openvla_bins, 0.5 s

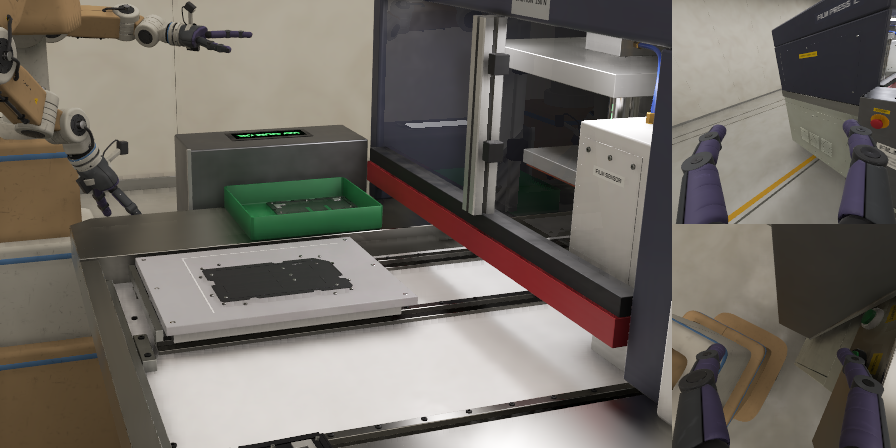R -418 -11 1897, 34 72 60, 70 23 -68, 126, tips 0 -74 146, 0 69 148. L -250 -459 2398, 96 16 -22, -27 41 -87, 126, tips 0 75 146, 0 -74 147. Camera 1340, 1 -95 -30

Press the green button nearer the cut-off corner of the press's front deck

123 123 142 128 128 128 255 128 128 128 128 131 127 128 128 128 128 128 128 255 128 128 128 128 128 128
